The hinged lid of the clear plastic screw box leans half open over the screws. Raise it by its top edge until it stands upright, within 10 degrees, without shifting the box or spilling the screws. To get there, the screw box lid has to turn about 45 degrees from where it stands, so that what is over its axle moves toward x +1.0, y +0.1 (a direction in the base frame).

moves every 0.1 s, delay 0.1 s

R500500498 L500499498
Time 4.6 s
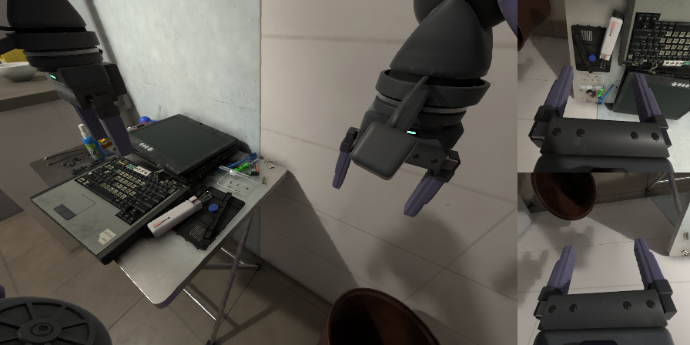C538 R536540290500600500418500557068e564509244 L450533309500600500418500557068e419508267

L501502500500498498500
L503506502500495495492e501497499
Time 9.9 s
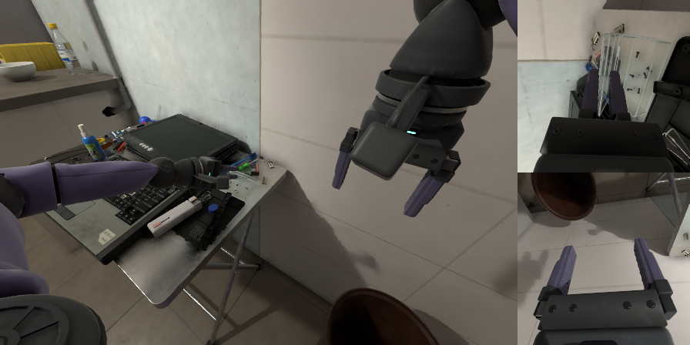C538 R536540289500600500417500556068e564509244 L487579352571542556478589461012e420538283

hold
hold
L501498499499500501500
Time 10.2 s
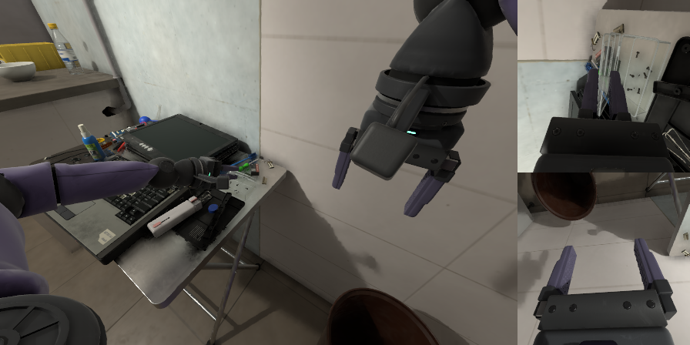C538 R536540289500600500417500556068e564509244 L487579352571542556478589461012e420538283

L501497500497500502500
L502496501494500503500
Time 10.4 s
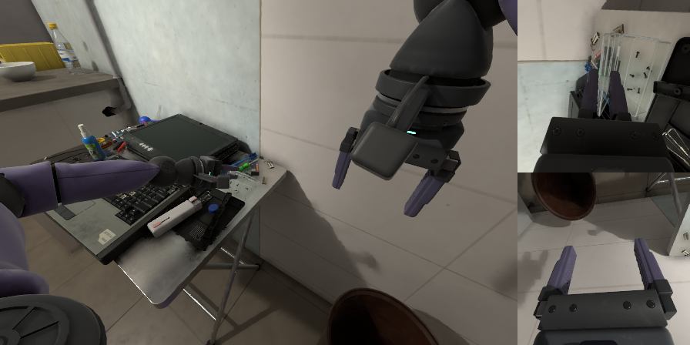C538 R536540289500600500417500556068e564509244 L487579352571544555477588459012e420538284

L502496502491500505500
L503496503488500507500
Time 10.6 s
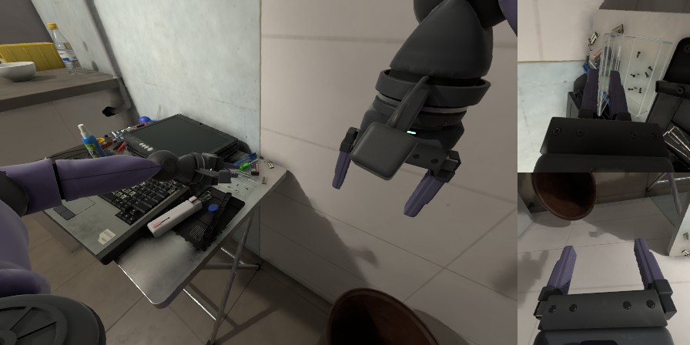C538 R536540289500600500417500556068e564509244 L487578352570549552474585455012e421538284

L503496504487499507500
L503496504487499507500
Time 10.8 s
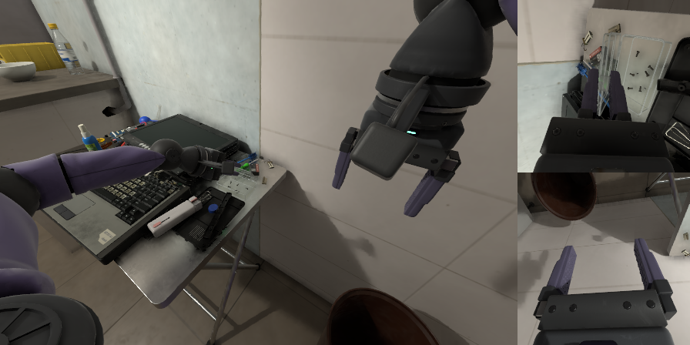C538 R536540289500600500417500557068e564509244 L488577354567558547470579446012e422539286

L503496504488500508500
L504497504487500508500
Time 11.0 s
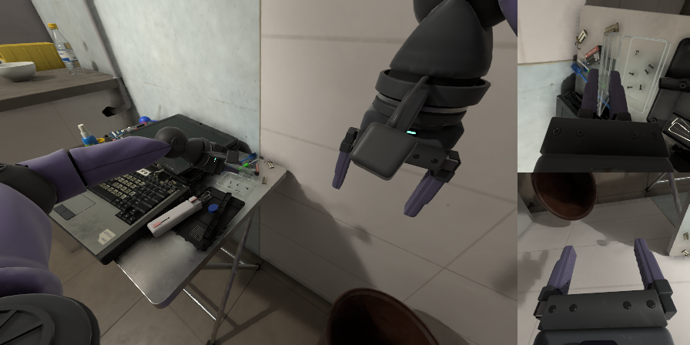C538 R536540289500600500417500557068e564509244 L488577355563566541466571438012e425540288

L504497504487500508500
L504498504487500508500
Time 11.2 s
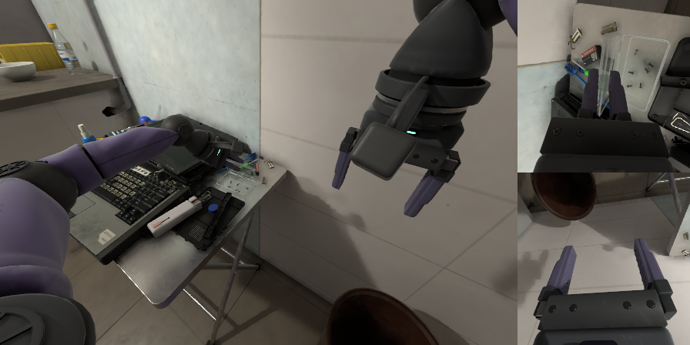C538 R536540289500600500417500556068e564509244 L489576356558574534461562431012e429542292

L503498504487500507500
L503498503489500507500
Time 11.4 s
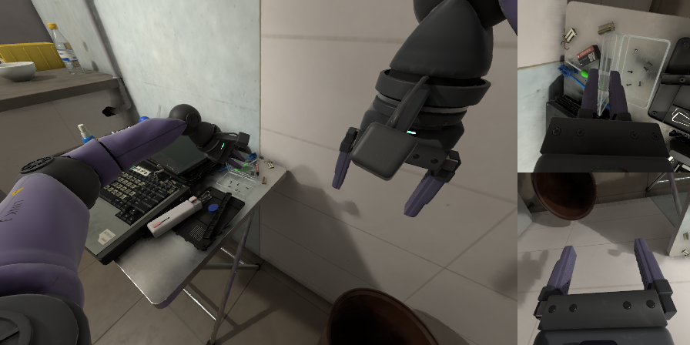C538 R536540289500600500417500557068e564509244 L490576358554580526458552426012e434542296

L503499502491500506500
L502499501493500504500
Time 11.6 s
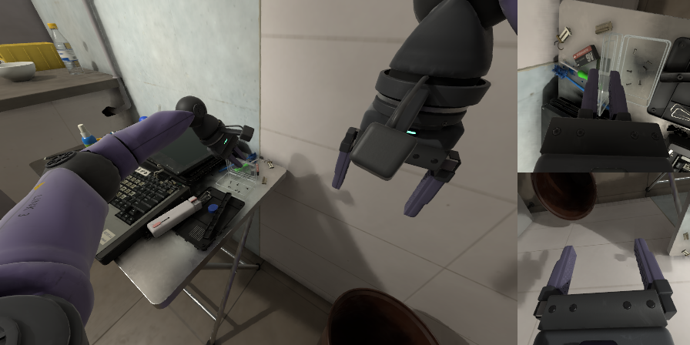C538 R535540289500600500417500557068e564509243 L491576359550585519455543422012e440542299

L501499500496500503500
hold
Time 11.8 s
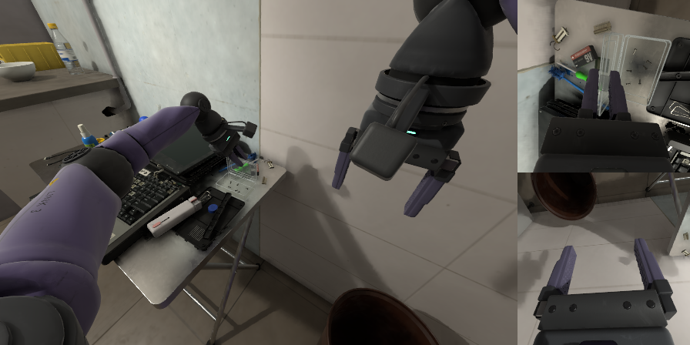C538 R535540289500600500417500557068e564509243 L491576359548587514454538420012e444542301

hold
L500499497500500500500
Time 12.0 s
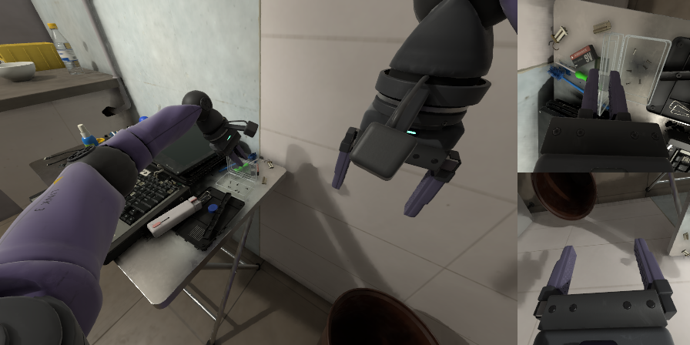C538 R535540289500600500417500557068e564509243 L491576359547587514454537419012e445542301

hold
hold
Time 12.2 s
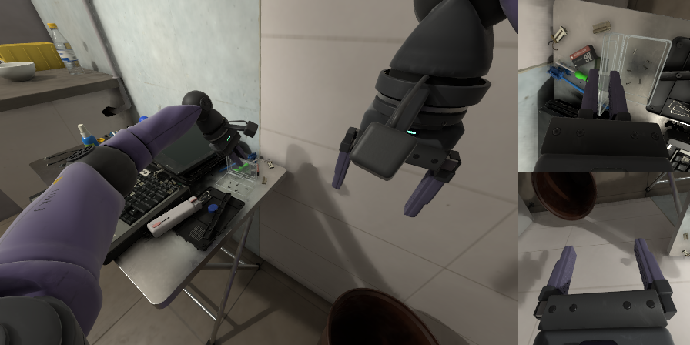C538 R535540289500600500417500556068e564509243 L491576359547587513454537419012e445542301

L500499498500500500514
hold
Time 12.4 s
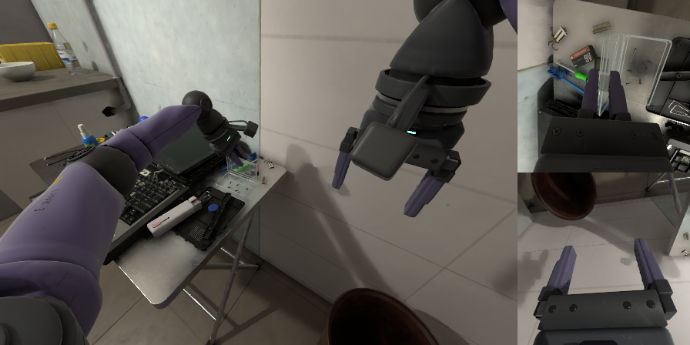C538 R535540289500600500417500557068e564509243 L491576359547587513454537419012e445542301

hold
hold
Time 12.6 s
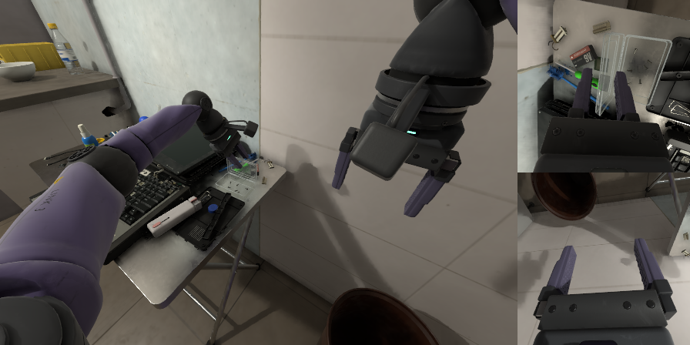C538 R535540289500600500417500557068e564509243 L491576359547587513454537419026e446542301

L500498498500500500518
L498494497
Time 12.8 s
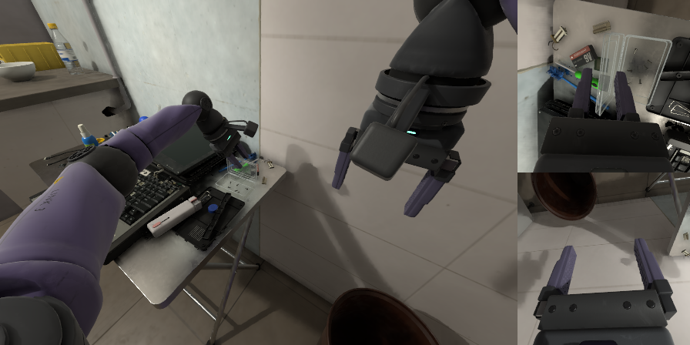C538 R535540289500600500417500556068e564509243 L491576359547587513454537419033e446542301

L494488496500500500528
L489480494
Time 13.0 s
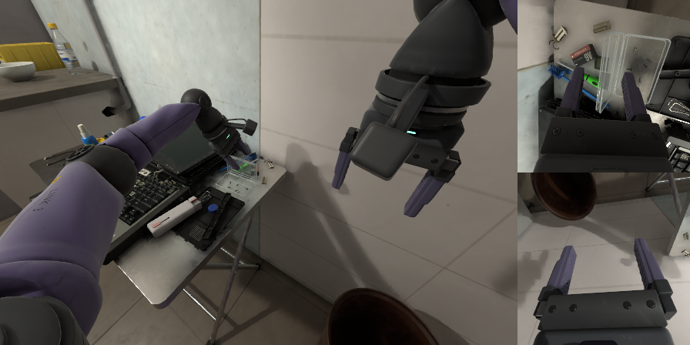C538 R535540289500600500417500556068e564509243 L490574359547587513454537419058e445541301

L486472492
L483469491
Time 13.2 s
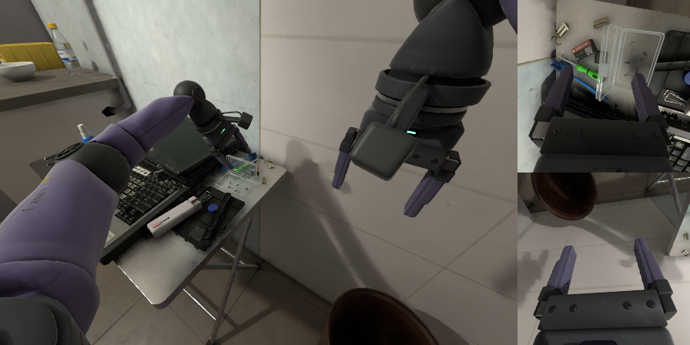C538 R535540289500600500417500556068e564509243 L486568358547587513454537419068e442539300

L483471490
L487478490
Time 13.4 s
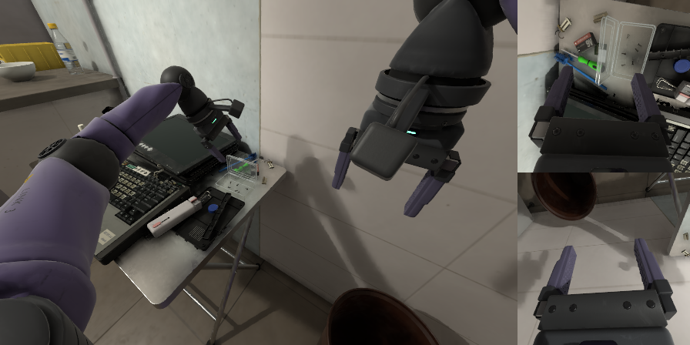C538 R535540289500600500417500556068e564509243 L482561356547587513454537419068e440537299

L491485492
L495492495
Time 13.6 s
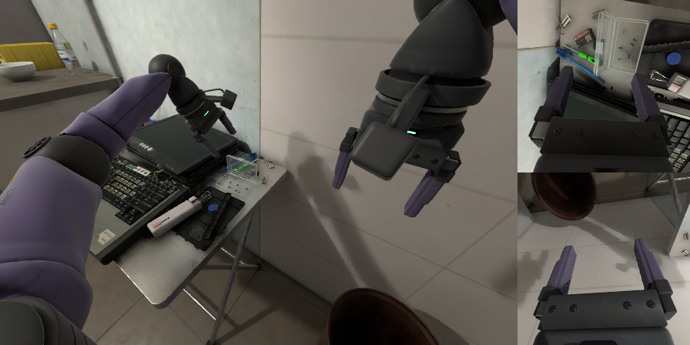C538 R535540289500600500417500556068e564509244 L481558355547587513454537419068e439536299

hold
hold
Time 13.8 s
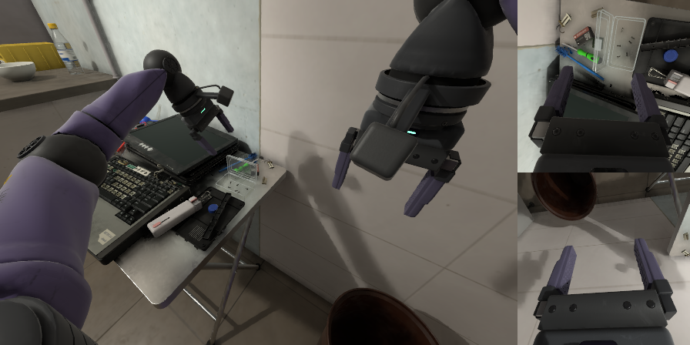C538 R536540289500600500417500557068e564509244 L480557354547587513454537419068e438535298

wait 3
L501499497
hold
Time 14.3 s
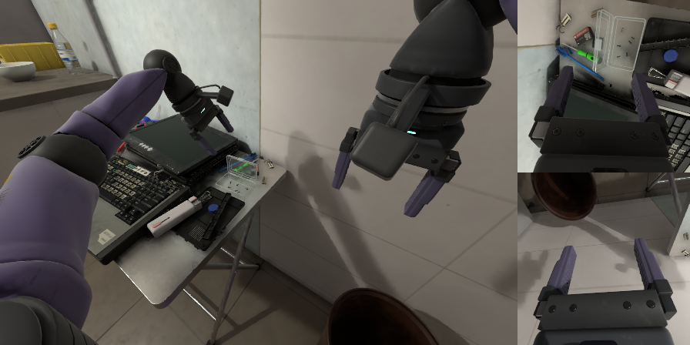C538 R535540289500600500417500556068e564509243 L480557354547587513454537419068e439535298

hold
hold
